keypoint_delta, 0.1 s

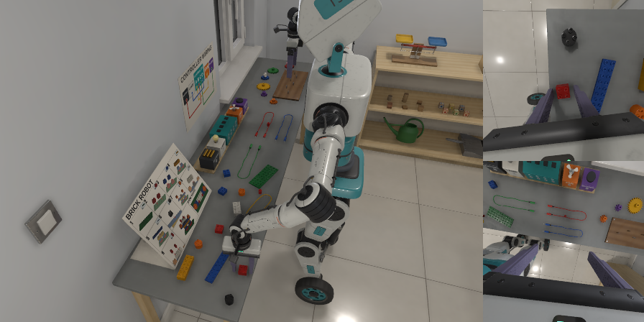R 228 802 1572, 0 100 0, 27 0 96, 128. L -28 1148 673, -1 100 0, -99 -1 15, 52. Base. Camera 1897, -2 67 74, 100 3 0

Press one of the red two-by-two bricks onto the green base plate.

R500500500 L500501500499499500500499500 B500500500
